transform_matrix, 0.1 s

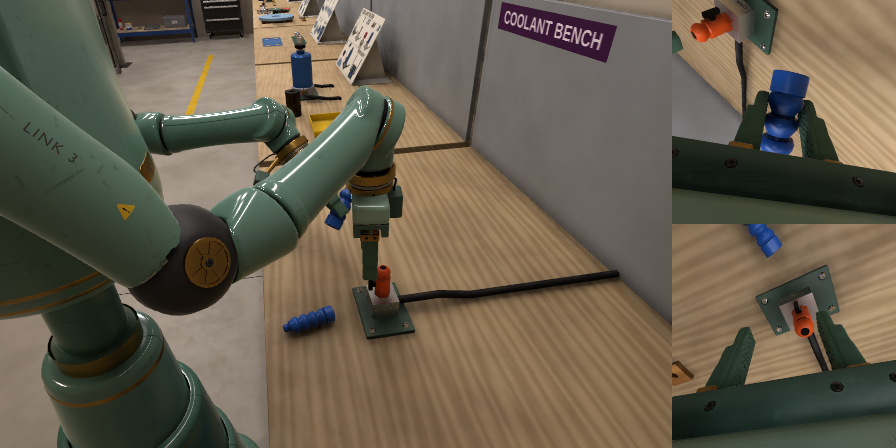R 425 -40 992, 1 0 -100, 24 97 1, 62. L 421 139 969, 49 -50 -71, 2 82 -57, 31. Base. Camera 272 -537 1388, 17 82 -54, 97 -22 -3
right matrix: -0.970 0.243 0.006 0.425 0.243 0.970 0.005 -0.040 -0.005 0.006 -1.000 0.992; gripper: 0.062
left matrix: -0.870 0.024 0.492 0.421 -0.261 0.824 -0.502 0.139 -0.418 -0.566 -0.711 0.969; gripper: 0.031
base: 0.000 0.000 0.000

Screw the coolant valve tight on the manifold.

right matrix: -0.995 0.097 -0.003 0.377 0.097 0.995 -0.004 -0.061 0.002 -0.004 -1.000 0.995
left matrix: -0.841 0.181 0.511 0.427 -0.155 0.823 -0.546 0.117 -0.519 -0.538 -0.664 0.977; gripper: 0.000
